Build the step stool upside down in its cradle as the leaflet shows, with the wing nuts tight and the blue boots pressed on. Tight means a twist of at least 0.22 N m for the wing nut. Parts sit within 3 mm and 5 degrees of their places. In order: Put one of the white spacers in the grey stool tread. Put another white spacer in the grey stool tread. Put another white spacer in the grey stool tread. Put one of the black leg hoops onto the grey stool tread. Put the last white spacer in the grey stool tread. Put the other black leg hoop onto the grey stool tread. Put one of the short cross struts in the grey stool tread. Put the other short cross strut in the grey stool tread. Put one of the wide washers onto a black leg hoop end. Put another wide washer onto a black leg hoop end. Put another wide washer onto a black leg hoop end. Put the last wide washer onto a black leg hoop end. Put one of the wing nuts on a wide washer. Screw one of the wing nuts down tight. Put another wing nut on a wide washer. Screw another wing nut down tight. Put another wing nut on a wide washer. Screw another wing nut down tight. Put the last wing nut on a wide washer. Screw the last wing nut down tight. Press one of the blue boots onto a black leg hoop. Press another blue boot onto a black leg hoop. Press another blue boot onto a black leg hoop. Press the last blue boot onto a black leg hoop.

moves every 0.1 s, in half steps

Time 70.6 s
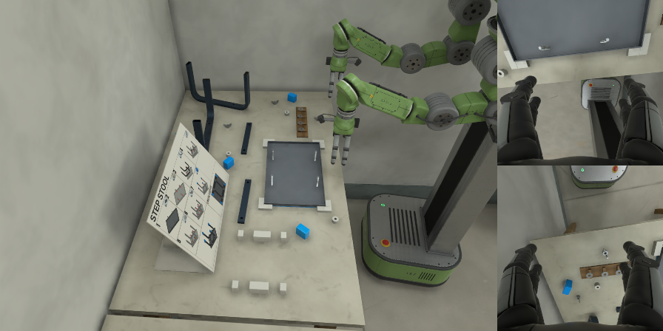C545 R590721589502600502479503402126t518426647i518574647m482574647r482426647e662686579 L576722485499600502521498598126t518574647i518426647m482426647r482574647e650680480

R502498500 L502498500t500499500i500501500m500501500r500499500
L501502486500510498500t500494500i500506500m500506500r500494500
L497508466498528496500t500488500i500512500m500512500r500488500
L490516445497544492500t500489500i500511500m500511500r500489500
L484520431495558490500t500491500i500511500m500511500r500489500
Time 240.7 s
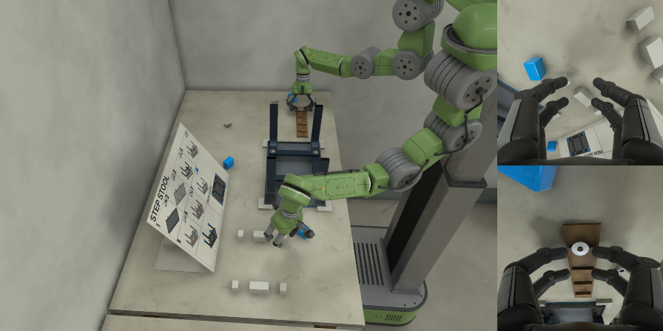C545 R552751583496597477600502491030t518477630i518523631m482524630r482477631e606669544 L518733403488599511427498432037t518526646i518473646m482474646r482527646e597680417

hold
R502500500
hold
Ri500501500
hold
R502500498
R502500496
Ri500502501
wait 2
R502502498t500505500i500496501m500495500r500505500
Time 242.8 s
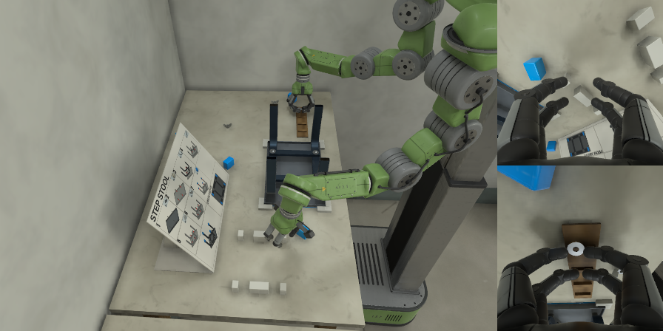C545 R552752582496597477600502491019t518477630i518512630m482510630r482491631e606670544 L518733403488599511427498432037t518526646i518473646m482474646r482527646e597680417

Ri500496501m500495500r500505500
R502500498t500505500i500499500m500499500r500501500
Rt500507499i500497498m500497498r500503497
Rt500508498i500496497m500496496r500505496
Rt500507497i500493496m500495496
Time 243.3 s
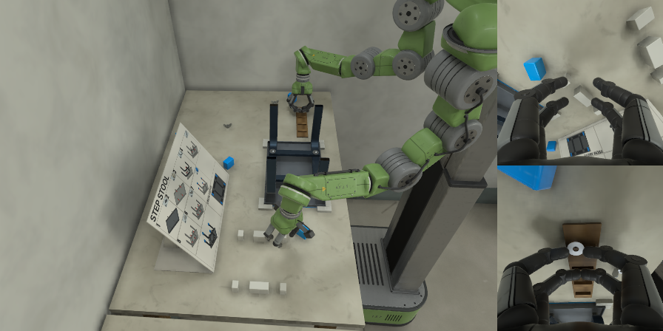C545 R552751582496597478600502491017t518478631i518512631m482507630r482494630e606670544 L518733403488599511427498432037t518526646i518473646m482474646r482527646e597680417

R504498498t500507497i500491495m500495496r500506496
R504478494498498500500t500508497m500494497
R501452486498490500500
R495430466500472500500
R492420444500452500500
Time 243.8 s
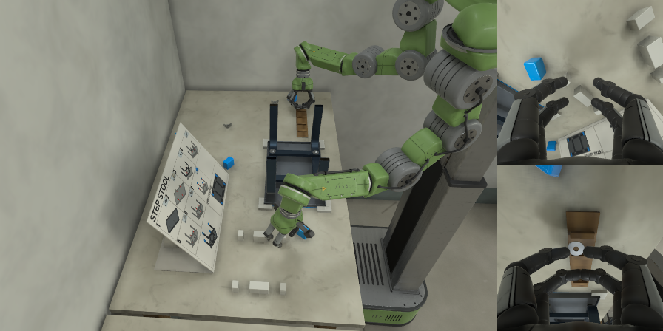C545 R552745580497597477600503496017t518479632i518512631m482506629r482495629e607667541 L518733403488599511427498432037t518526646i518473646m482474646r482527646e597680417

R486422423498436500500
R483432411496428498500e496478470
R482436403496424498500e493492468
R482438399496424498500e493492468
R480440399498424498500e490488471
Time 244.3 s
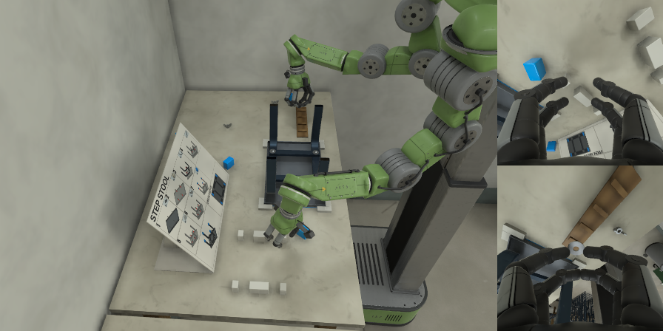C545 R548725555512597479581503559017t518479632i518512631m482506629r482495629e607661532 L518733403488599511427498432037t518526646i518473646m482474646r482527646e597680417

R480446401498424498500e486488473
R478454399500428500500e488492473
R476462396500434504500e490494471
R479472387500442506500e494500470
R481484381500448506500e493504468 Le498500500
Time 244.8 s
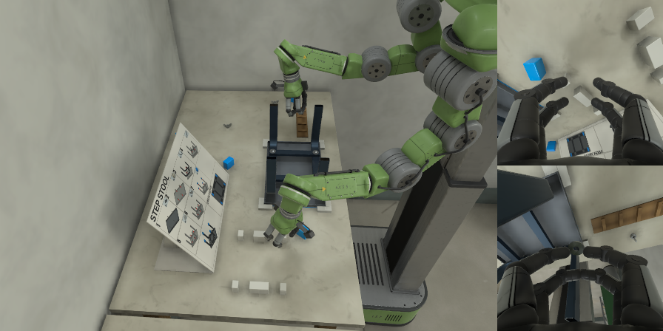C545 R543714528520598492531502595017t518479632i518512631m482506629r482495629e606660524 L518733403488599511427498432037t518526646i518473646m482474646r482527646e597680417

R481502383498452506500
R477516385498454504500
R469532390498452502500
R458540395498450500500e445500460
R450544406498448498500e434492455
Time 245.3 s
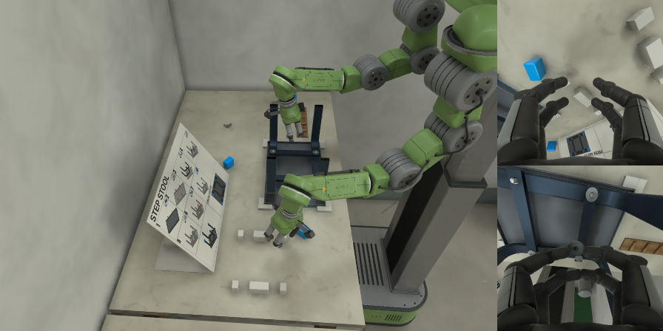C545 R535719499520598501486502599017t518479632i518512631m482506629r482495629e597662515 L518733403488599511427498432037t518526646i518473646m482474646r482527646e597680417

R445546414498446498500
R442548420498446498500
R440544427498448500500
R449536442500456500500
R463526459498468502500
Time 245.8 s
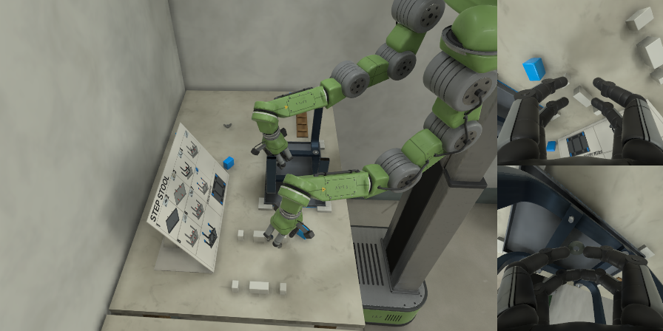C545 R521731479522597512443503582017t518479632i518512631m482506629r482495629e578659501 L518733402488599511427498432037t518526646i518473646m482474646r482527646e597680417

R478514478498482502500
R491506493498492502500
R498502500
hold
R502500502498500502500
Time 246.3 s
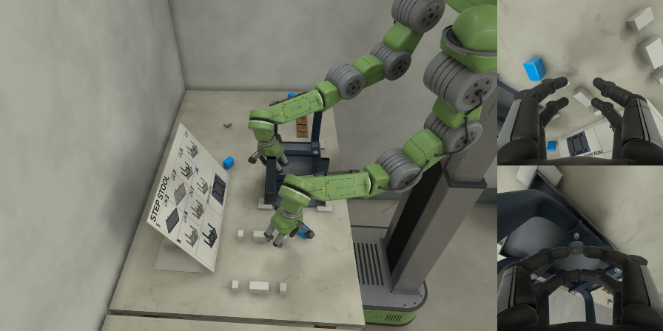C545 R518733476520597513436503577017t518479632i518512631m482506629r482495629e574658498 L518733403488599511427498432037t518526646i518473646m482474646r482527646e597680417

hold
R502498502
R502498502
R502502502
R502508502
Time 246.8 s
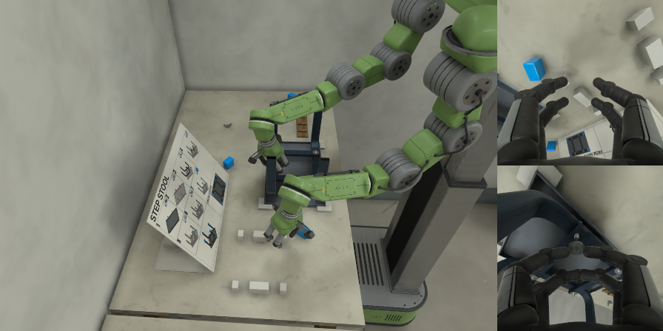C545 R518734476520597513436503577017t518479632i518512631m482506629r482495629e575659498 L518733402488599511427498432037t518526646i518473646m482474646r482527646e597680417

R502510504
R502508504
R502508502
R502508502
R502510502
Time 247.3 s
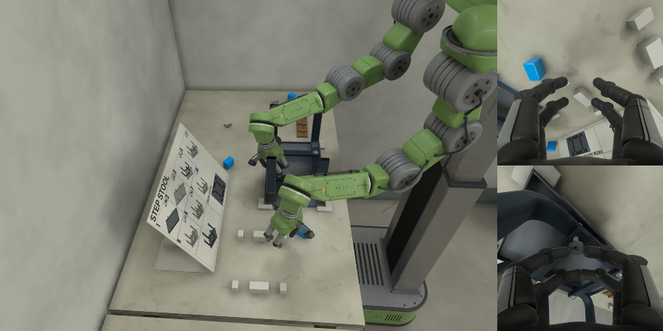C545 R518737476520597513436503577017t518479632i518512631m482506629r482495629e574660498 L518733403488599511427498432037t518526646i518473646m482474646r482527646e597680417

R502510502
R502510502
R502508502
R502508502
R504510502
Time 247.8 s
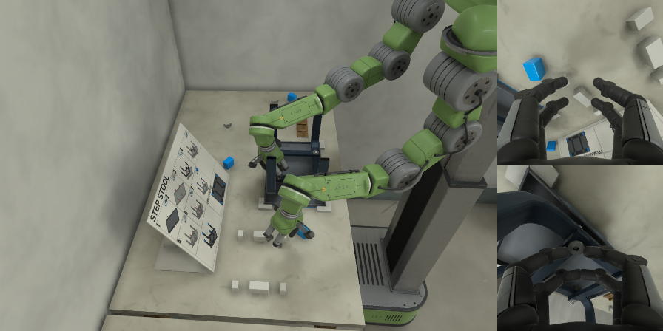C545 R518740476520597513436503577017t518479632i518512631m482506629r482495629e574661498 L518733403488599511427498432037t518526646i518473646m482474646r482527646e597680417

R504510502
R504510502
R502508502
R502508502
R502508502
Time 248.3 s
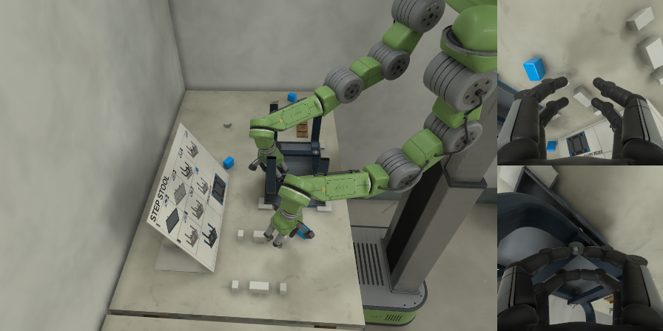C545 R518742476520597513436503577017t518479631i518512631m482506629r482495629e573662498 L518733403488599511427498432037t518526646i518473646m482474646r482527646e597680417

R502506502
R502498502
hold
hold
hold
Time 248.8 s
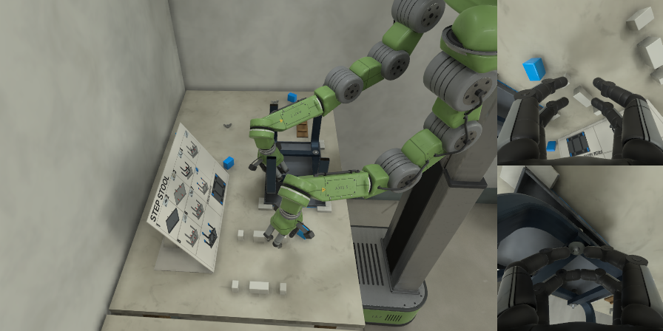C545 R518742476520597513436503577017t518480631i518513631m482506629r482495629e573662498 L518733403488599511427499432037t518526646i518473646m482474646r482527646e597680417

hold
hold
R504500504t500505498i500493497m500496498r500504498 L500480480
Rt500501499i500498499m500499499r500501499 L498462454
Rt500499500i500501500m500501500r500499500 L495446434
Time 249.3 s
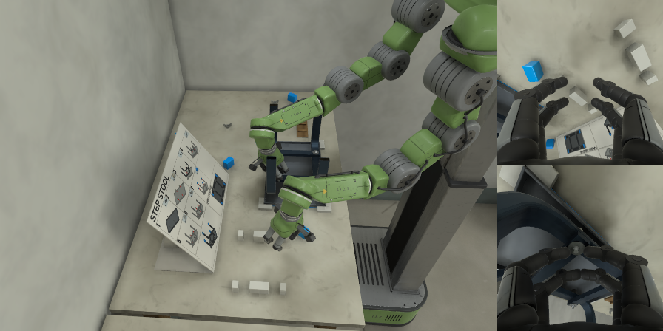C545 R518742476520597513436503577017t518479631i518513631m482507629r482494630e574662498 L517730398488599511427498432037t518526646i518473646m482474646r482527646e596679415

R502498502t500498500i500502500m500501500r500499500 L494442428
R502480502t500497500i500503500m500502500r500498500 L495448438
R498460506500504500500t500497500i500503500m500503500r500497500 L498460454
R488456527498512504500t500495500i500507500m500512501r500487501 L502474476
R476466550494520506500t500495501i500509500m500514501r500484501 L503488492
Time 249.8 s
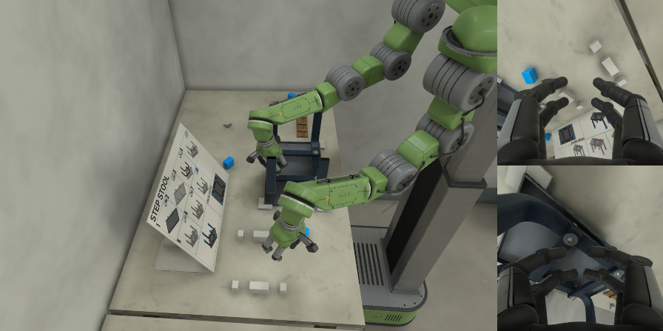C545 R516736479518598511440502580028t518474631i518518631m482515630r482486630e574660500 L516718383488599511427499432037t518526646i518473646m482474646r482527646e590673409

R462484573493528511500t500498500i500508499 L504496500
R451498590493536513500t500502499i500504499m500507500
R449510596493538513500m500503500
R449514596493538515500
R451516592495538516500
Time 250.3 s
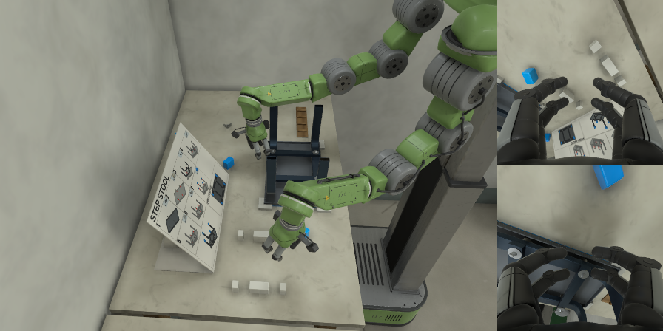C545 R503736500510599500466503594032t518475630i518524630m482524631r482476631e572663512 L516718383488599511427498432037t518526646i518473646m482474646r482527646e589673409

R455516584497536516500t500501500
R463512567499528514500
R476508548499520510500
R486502529500512506500
R497500512500506504500
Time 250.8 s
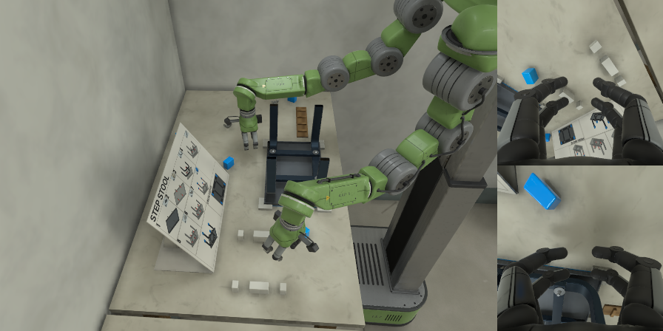C545 R493739516500600497489503599032t518476630i518524630m482524631r482476631e569664519 L516718383488599511427498432037t518526646i518473646m482474646r482527646e590673409

hold
hold
R502498502
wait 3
L502498502
L502498504
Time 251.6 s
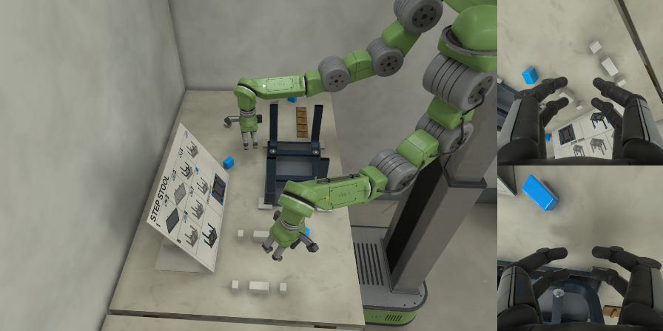C545 R493740516499600497489503599032t518476630i518524630m482524631r482476631e570665520 L516718383488599511427498432037t518526646i518473646m482474646r482527646e590673409

hold
hold
hold
B502497500
B507489501
B513477501
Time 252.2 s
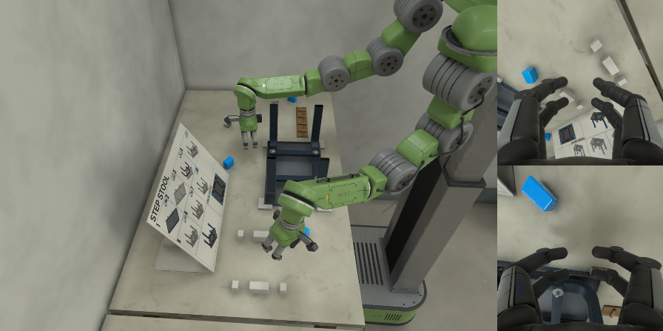C545 R493739516499600498489502599032t518476630i518524630m482524631r482476631e569665521 L516718384488599511427499432037t518526646i518473646m482474646r482527646e589673411

B520465502
B526456502
B530450503
B532446502
B532446503
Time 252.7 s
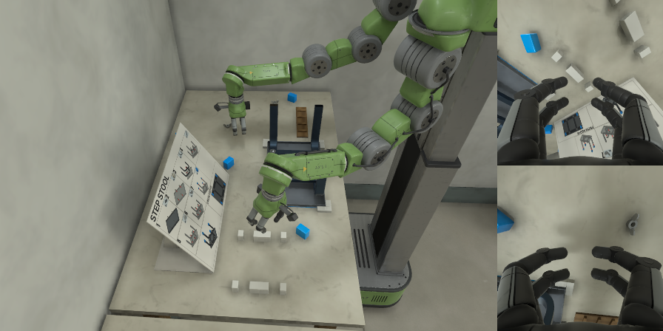C545 R482740538499600497488503599032t518476630i518524630m482524631r482476631e557664546 L506718406488599511427498432037t518526646i518473646m482474646r482527646e578673435

B530450503
L506498494 B526457502
B521465501
B514476501
B507488501
